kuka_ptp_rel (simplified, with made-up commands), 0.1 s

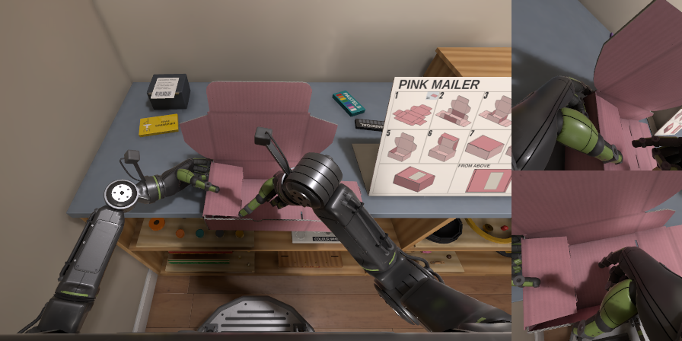R joints 23 13 -42 129 20 -110 100, 361 -2 85, -9 62 -78, 77 -45 -45, 66, tips 18 -8 123, 16 102 125, 6 43 74, -10 40 66, -23 38 60. L joints 2 24 -7 101 84 -54 35, 446 96 62, -9 -98 -16, -96 4 29, 67, tips 20 8 124, 15 -105 123, 6 -43 75, -10 -40 66, -21 -39 60. Torso joints 351. Base. Head 0 54. Camera 93 0 570, 59 0 -81, 0 -100 0

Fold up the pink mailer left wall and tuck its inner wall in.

R: PTP_REL {A1 1.87, A2 0.28, A3 -1.07, A4 -0.27, A5 0.36, A6 1.15, A7 -0.43}
R: GRIP(70.5)
R: SET_thumb({thumb_x -1.5, thumb_y -1.1, thumb_z 0.0})
L: PTP_REL {A1 0.00, A2 0.03, A3 0.01, A4 0.09, A5 -0.04, A6 -0.01, A7 0.11}
L: GRIP(66.6)
L: SET_thumb({thumb_x 1.2, thumb_y 0.1, thumb_z 0.0})
